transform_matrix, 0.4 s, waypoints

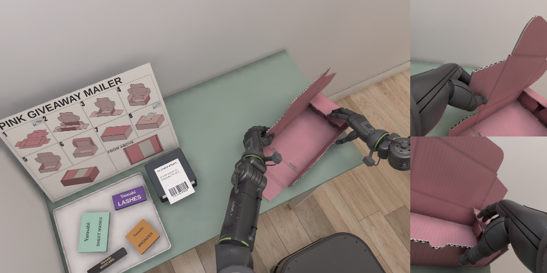R 512 -56 852, 45 29 -84, 89 -10 44, 75, tips 13 -6 104, 18 82 106, 3 82 105, -11 72 101, -23 77 91. L 572 149 892, 11 -84 -53, -99 -9 -7, 0, tips 13 -32 104, 18 -42 105, 4 -41 105, -10 -39 102, -24 -40 92. Base. Camera 296 489 1738, 38 -17 -91, -43 -90 0
right matrix: -0.045 0.891 0.452 0.512 0.951 -0.100 0.292 -0.056 0.306 0.443 -0.843 0.852; gripper: 0.075; thumb: 0.013 -0.006 0.104; index: 0.018 0.082 0.106; middle: 0.003 0.082 0.105; ring: -0.011 0.072 0.101; little: -0.023 0.077 0.091
left matrix: -0.013 -0.994 0.110 0.572 -0.539 -0.086 -0.838 0.149 0.842 -0.070 -0.535 0.892; gripper: 0.000; thumb: 0.013 -0.032 0.104; index: 0.018 -0.042 0.105; middle: 0.004 -0.041 0.105; ring: -0.010 -0.039 0.102; little: -0.024 -0.040 0.092
base: 0.000 0.000 0.000

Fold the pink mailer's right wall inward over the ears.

right matrix: 0.073 0.831 0.552 0.516 0.865 -0.328 0.380 -0.103 0.497 0.450 -0.742 0.854; gripper: 0.073; thumb: 0.013 -0.004 0.104; index: 0.018 0.082 0.105; ring: -0.011 0.071 0.101; little: -0.023 0.078 0.091
left matrix: -0.008 -0.994 0.108 0.572 -0.544 -0.086 -0.835 0.148 0.839 -0.065 -0.540 0.888; thumb: 0.013 -0.069 0.082; index: 0.015 -0.018 0.091; middle: 0.004 -0.031 0.099; ring: -0.010 -0.035 0.100; little: -0.023 -0.040 0.092
